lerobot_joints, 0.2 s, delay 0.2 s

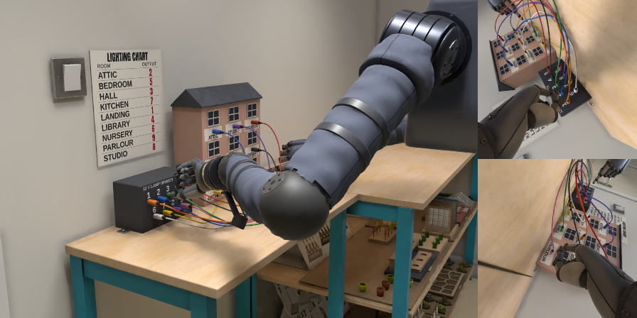R joints 20 53 -43 97 4 -10 -27, 621 -287 847, 90 -26 -36, 27 96 -1, 0, tips 33 78 95, 28 110 121, 6 40 64, -10 38 59, -22 37 55. L joints 17 51 -41 112 -13 -33 -19, 590 264 890, 87 42 -27, -41 91 11, 0, tips 33 -78 94, 28 -106 124, 5 -40 64, -10 -37 58, -22 -38 55. Torso joints 695. Base. Camera -183 1057 1199, 57 -79 -21, -81 -58 -1
{"right_j1.pos": 20.0, "right_j2.pos": 52.9, "right_j3.pos": -42.7, "right_j4.pos": 96.8, "right_j5.pos": 4.2, "right_j6.pos": -9.6, "right_j7.pos": -26.8, "right_grip.pos": 0, "right_thumb_x.pos": 33.1, "right_thumb_y.pos": 78.2, "right_thumb_z.pos": 94.5, "right_index_x.pos": 28.5, "right_index_y.pos": 109.8, "right_index_z.pos": 121.1, "right_middle_x.pos": 5.6, "right_middle_y.pos": 40.4, "right_middle_z.pos": 64.3, "right_ring_x.pos": -9.7, "right_ring_y.pos": 38.0, "right_ring_z.pos": 59.1, "right_little_x.pos": -22.3, "right_little_y.pos": 37.3, "right_little_z.pos": 55.0, "left_j1.pos": 16.6, "left_j2.pos": 51.5, "left_j3.pos": -41.2, "left_j4.pos": 112.3, "left_j5.pos": -12.8, "left_j6.pos": -32.9, "left_j7.pos": -18.8, "left_grip.pos": 0, "left_thumb_x.pos": 32.7, "left_thumb_y.pos": -78.3, "left_thumb_z.pos": 94.5, "left_index_x.pos": 28.2, "left_index_y.pos": -106.3, "left_index_z.pos": 124.0, "left_middle_x.pos": 5.3, "left_middle_y.pos": -40.3, "left_middle_z.pos": 64.0, "left_ring_x.pos": -10.1, "left_ring_y.pos": -37.4, "left_ring_z.pos": 58.5, "left_little_x.pos": -22.0, "left_little_y.pos": -37.6, "left_little_z.pos": 54.5, "t1.pos": 694.8, "forward.pos": 0.0, "left.pos": 0.0, "turn_left.pos": 0.0}

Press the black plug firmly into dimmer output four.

{"right_j1.pos": 22.9, "right_j2.pos": 50.6, "right_j3.pos": -45.0, "right_j4.pos": 92.5, "right_j5.pos": 4.5, "right_j6.pos": -8.1, "right_j7.pos": -27.5, "right_grip.pos": 0, "right_thumb_x.pos": 33.1, "right_thumb_y.pos": 78.2, "right_thumb_z.pos": 94.5, "right_index_x.pos": 28.5, "right_index_y.pos": 109.6, "right_index_z.pos": 121.1, "right_middle_x.pos": 5.7, "right_middle_y.pos": 40.4, "right_middle_z.pos": 64.2, "right_ring_x.pos": -9.5, "right_ring_y.pos": 37.3, "right_ring_z.pos": 59.3, "right_little_x.pos": -22.0, "right_little_y.pos": 37.6, "right_little_z.pos": 55.7, "left_j1.pos": 19.1, "left_j2.pos": 49.1, "left_j3.pos": -42.6, "left_j4.pos": 108.6, "left_j5.pos": -12.2, "left_j6.pos": -31.8, "left_j7.pos": -20.1, "left_grip.pos": 0, "left_thumb_x.pos": 32.7, "left_thumb_y.pos": -78.2, "left_thumb_z.pos": 94.4, "left_index_x.pos": 29.1, "left_index_y.pos": -110.2, "left_index_z.pos": 121.5, "left_middle_x.pos": 5.3, "left_middle_y.pos": -40.4, "left_middle_z.pos": 64.4, "left_ring_x.pos": -10.1, "left_ring_y.pos": -37.4, "left_ring_z.pos": 58.4, "left_little_x.pos": -21.7, "left_little_y.pos": -37.6, "left_little_z.pos": 54.5, "t1.pos": 694.9, "forward.pos": 0.0, "left.pos": 0.0, "turn_left.pos": 0.0}
